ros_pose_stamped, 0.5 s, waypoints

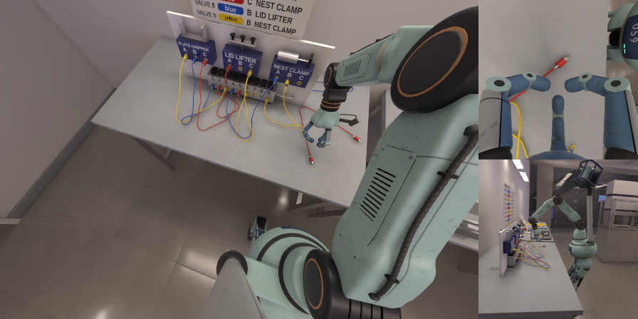R 413 23 80, -42 -17 -89, -74 64 23, 22, tips 0 -20 132, 16 9 132, -16 9 132. Base. Head 18 68. Camera 26 228 661, 35 12 -93, 31 -95 0
pose: {position: {x: 0.4134, y: 0.0232, z: 0.0802}, orientation: {x: 0.425, y: -0.875, z: -0.016, w: 0.232}}
gripper: {position: 0.0222}
thumb: {thumb_x: 0.0000, thumb_y: -0.0205, thumb_z: 0.1319}
index: {index_x: 0.0158, index_y: 0.0094, index_z: 0.1316}
middle: {middle_x: -0.0161, middle_y: 0.0090, middle_z: 0.1317}
base: {forward: 0.0000, left: 0.0000, turn_left: 0.000}
head: {pan: 0.318, tilt: 1.189}

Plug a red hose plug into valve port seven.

pose: {position: {x: 0.3896, y: 0.0141, z: 0.0348}, orientation: {x: 0.439, y: -0.849, z: -0.011, w: 0.293}}
gripper: {position: 0.0244}
thumb: {thumb_x: 0.0000, thumb_y: -0.0204, thumb_z: 0.1328}
index: {index_x: 0.0173, index_y: 0.0098, index_z: 0.1331}
middle: {middle_x: -0.0177, middle_y: 0.0103, middle_z: 0.1328}
base: {forward: -0.0001, left: 0.0000, turn_left: 0.000}
head: {pan: 0.316, tilt: 1.189}
